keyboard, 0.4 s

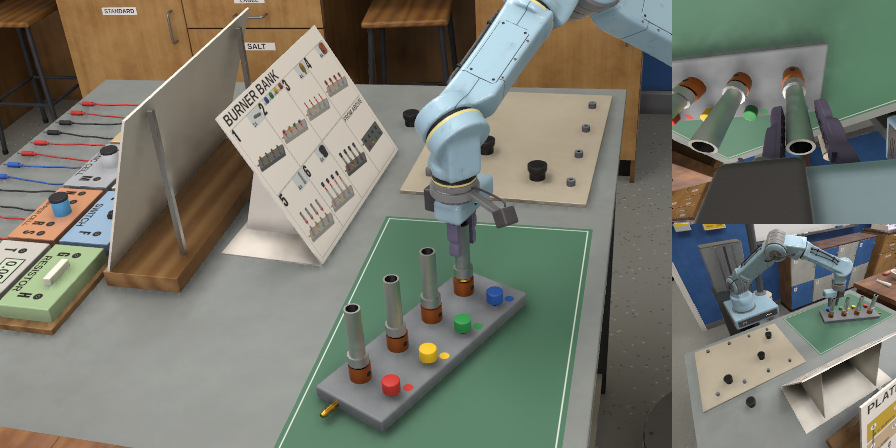R 96 747 1136, 0 100 0, 58 0 81, 31. Base. Camera 860, -6 52 85, 99 11 0

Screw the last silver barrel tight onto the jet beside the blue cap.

> d4 s1 q17 x1
